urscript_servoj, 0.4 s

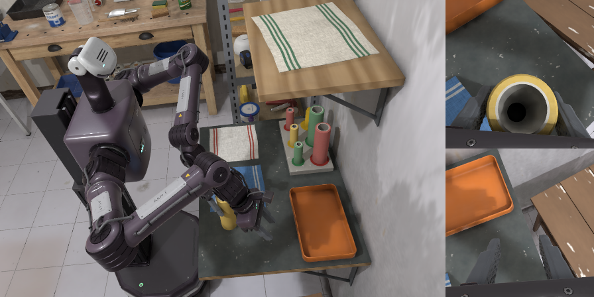R joints 129 68 -113 108 -80 -6 -37, 545 -367 215, 48 -13 -87, -26 -97 0, 45. L joints 115 -9 -105 99 -54 -12 -22, 421 -218 129, 44 -39 -81, -67 -74 0, 67. Torso joints 643. Base. Camera 509 -890 1114, -7 69 -72, 99 -2 -12
servoj([2.2520, 1.1792, -1.9770, 1.8831, -1.3957, -0.1122, -0.6491]) # right
rq_move(151) # right
servoj([2.0005, -0.1523, -1.8249, 1.7320, -0.9440, -0.2180, -0.3909]) # left
rq_move(99) # left
set_torso([0.643])
set_base([0.000, 0.000, 0.0000])

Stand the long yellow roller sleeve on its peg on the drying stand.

servoj([2.0003, -0.1549, -1.8239, 1.7287, -0.9461, -0.2147, -0.3907]) # left
rq_move(127) # left
